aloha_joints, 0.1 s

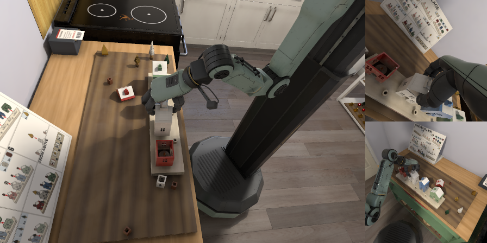R joints 1 -1 125 -24 -92 11, 513 -85 144, -9 -21 -97, 92 -40 0, 53, tips 20 17 149, 31 90 150, 8 90 150, -13 52 67. Torso joints 755. Base. Camera 765 324 695, -41 -47 -78, -86 49 15
[0.015, -0.022, 2.188, -0.411, -1.601, 0.187, 0.46, 0.020, 0.017, 0.149, 0.031, 0.090, 0.150, 0.008, 0.090, 0.150, -0.013, 0.052, 0.067, 0.755, 0.000, 0.000, 0.000]

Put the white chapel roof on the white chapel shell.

[0.016, -0.024, 2.185, -0.410, -1.596, 0.187, 0.33, 0.020, 0.029, 0.148, 0.031, 0.085, 0.149, 0.008, 0.085, 0.149, -0.013, 0.052, 0.067, 0.755, 0.000, 0.000, 0.000]
